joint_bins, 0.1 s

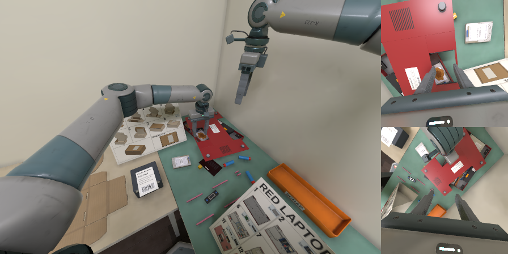R joints 119 24 -101 81 -65 95 -11, 646 -124 369, 0 0 -100, 92 -38 0, 70. L joints 91 14 -99 75 -88 82 -93, 692 37 93, 1 0 -100, -44 90 0, 57. Torso joints 684. Base. Head 8 41. Camera 141 12 618, 75 11 -65, 15 -99 0

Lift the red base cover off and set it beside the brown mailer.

121 128 126 127 123 122 131 60 131 137 129 149 127 129 116 135 128 128 128 128 128 128
